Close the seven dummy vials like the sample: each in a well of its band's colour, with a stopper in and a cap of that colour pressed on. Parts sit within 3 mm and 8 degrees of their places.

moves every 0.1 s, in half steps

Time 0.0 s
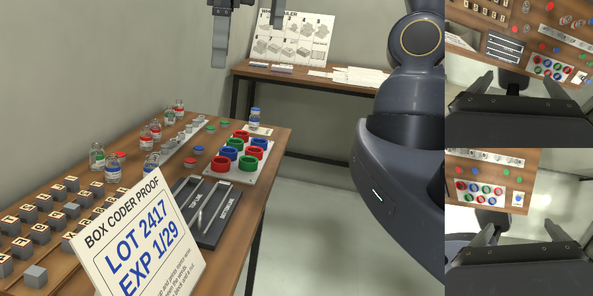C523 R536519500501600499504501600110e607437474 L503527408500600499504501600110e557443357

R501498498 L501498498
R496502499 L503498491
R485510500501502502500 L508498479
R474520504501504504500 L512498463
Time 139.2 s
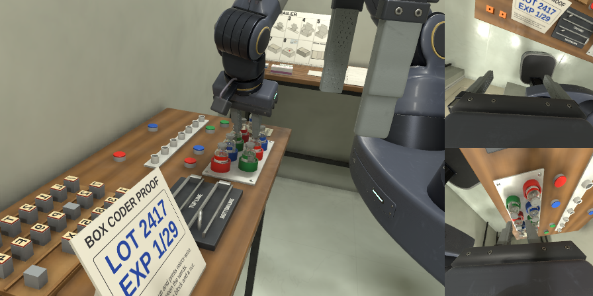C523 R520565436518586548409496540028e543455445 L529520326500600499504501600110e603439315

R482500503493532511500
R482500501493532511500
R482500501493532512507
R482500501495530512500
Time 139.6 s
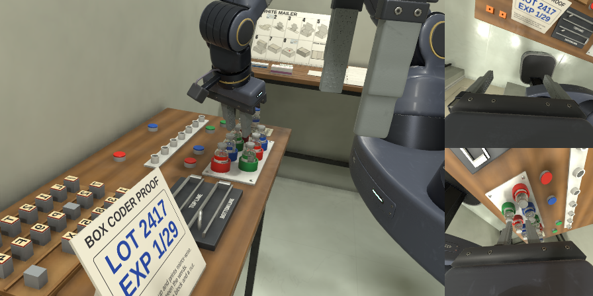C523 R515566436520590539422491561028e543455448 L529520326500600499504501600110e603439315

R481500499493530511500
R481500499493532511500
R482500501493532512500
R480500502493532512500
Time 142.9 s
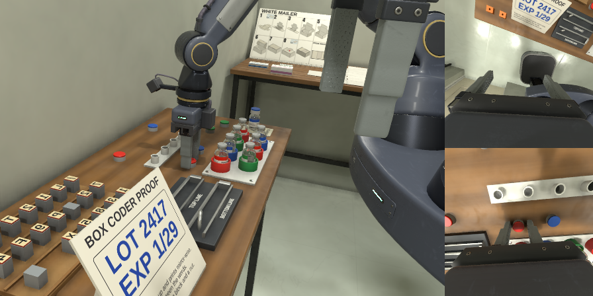C523 R492586436501600499527501596035e535464454 L529520326500600499504501600110e603439315

hold
hold
R502498501500500500494
hold
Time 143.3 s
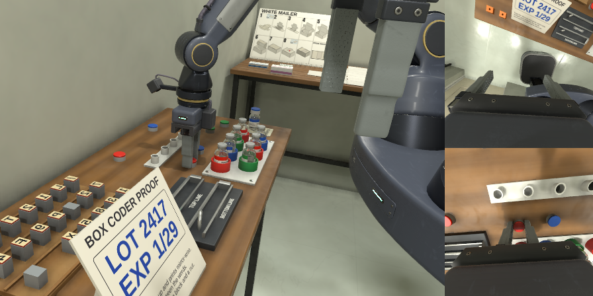C523 R492586436501600499527501596024e535464454 L529520326500600499504501600110e603439315

R501498502500500500494
hold
hold
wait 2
R502490499
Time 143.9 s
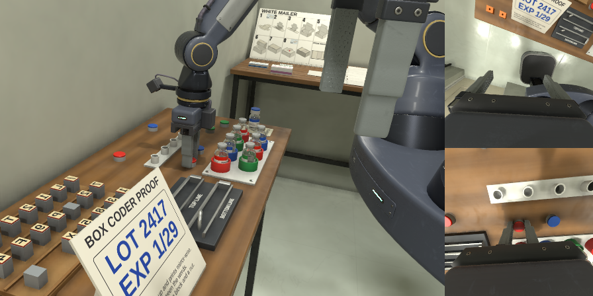C523 R492586436501600499527501596024e535464454 L529520326500600499504501600110e603439315

R504478499
R504464499
R502454499
R504442499
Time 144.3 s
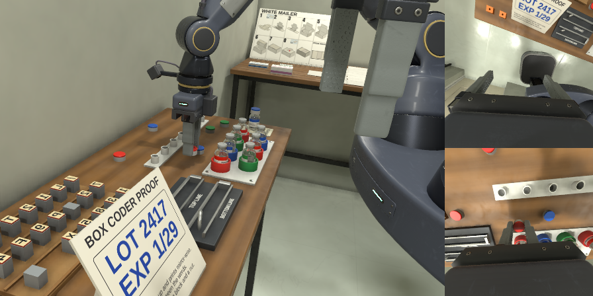C523 R492578436501600499527501596024e538460455 L529520326500600499504501600110e603439315

R508436500
R518442497
R531454493
R543474489
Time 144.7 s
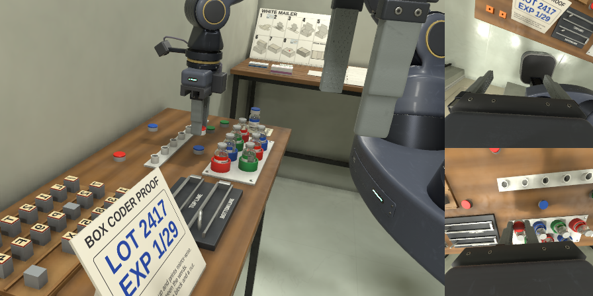C523 R497567435501600499527501596024e546453456 L529520326500600499504501600110e603439315

R548492487
R547500488
R541500490
R530504495
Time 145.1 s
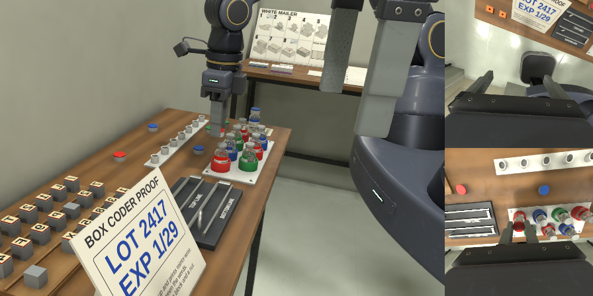C523 R506566432501600499527501596024e551449455 L529520326500600499504501600110e603439315

R522512497
R512516498
R506514500
R504508501
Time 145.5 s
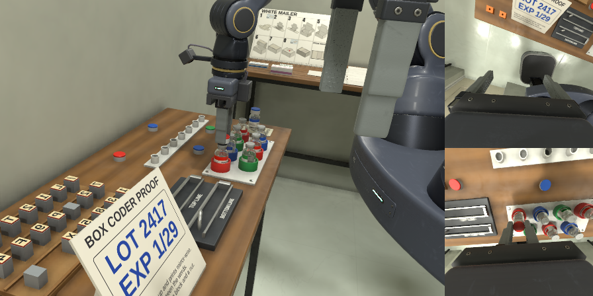C523 R508570432501600499527501596024e550449454 L529520326500600499504501600110e603439315

hold
hold
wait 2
R500500500
R498500501
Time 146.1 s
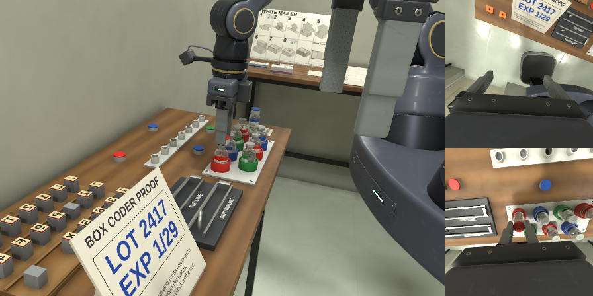C523 R508570432501600499527501596024e550449454 L529520326500600499504501600110e603439315

R498502501
R501504502
R502506501
R502504499
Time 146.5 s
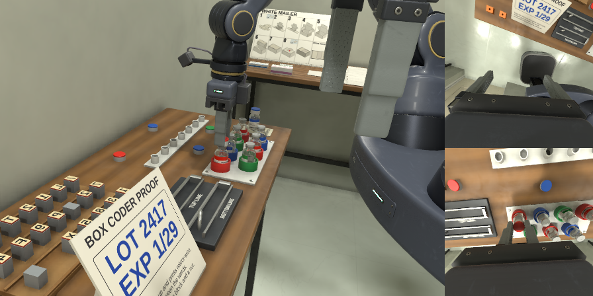C523 R507571432501600499527501596024e549450454 L529520326500600499504501600110e603439315

R502504499
R502504499
R502506501
R502504499
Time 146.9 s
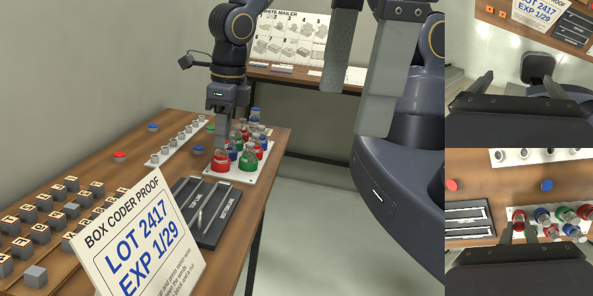C523 R507572432501600499527501596024e549451454 L529520326500600499504501600110e603439315

R502504499
R502504501
hold
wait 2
R500500500
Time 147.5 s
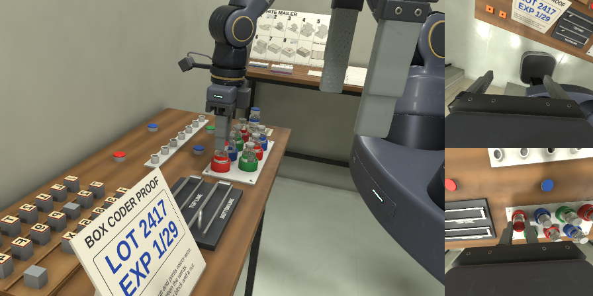C523 R508573432501600499527501596024e548451453 L529520326500600499504501600110e603439315

R500502500
R502504499
R502504499
R502508499
R500510500
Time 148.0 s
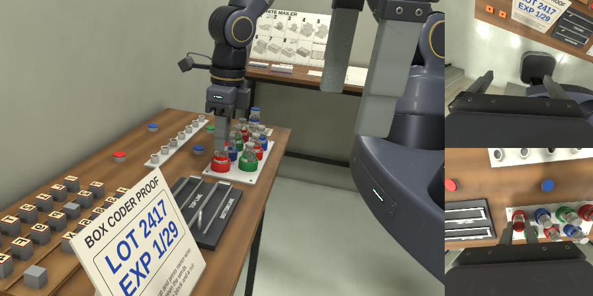C523 R507573432501600499527501596024e548451453 L529520326500600499504501600110e603439315

R502512499
R502514499
hold
hold
hold
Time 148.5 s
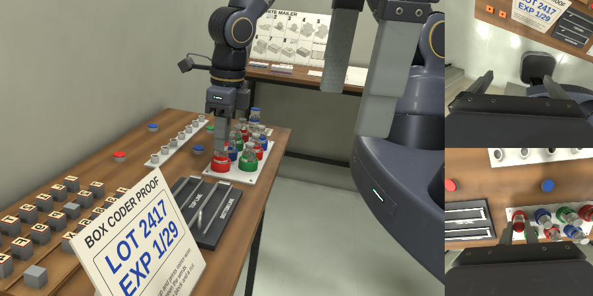C523 R507574432501600499527501596024e547451453 L529520326500600499504501600110e603439315

R502506499
R502502499
R502500499
R502496499
R502494499
